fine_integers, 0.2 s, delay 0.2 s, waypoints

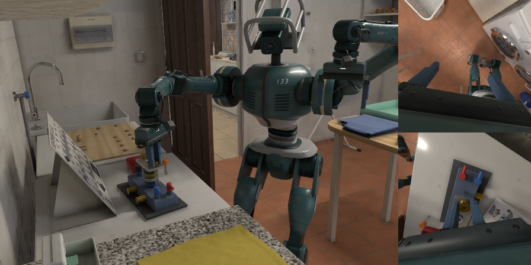R 628 -175 995, 0 0 -100, 100 7 0, 24. L 319 313 1157, 0 0 -100, 0 -100 0, 110. Base. Camera 1408 499 1411, -80 -52 -30, -53 85 -5
62850,-17513,99510,-21366,-22990,-50,2448,31889,31318,115691,31413,21,6,11000,0,0,0

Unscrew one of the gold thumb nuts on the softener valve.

62923,-17757,99472,-8228,-30348,12,1613,31892,31286,115704,31419,21,7,11000,-8,-5,-2
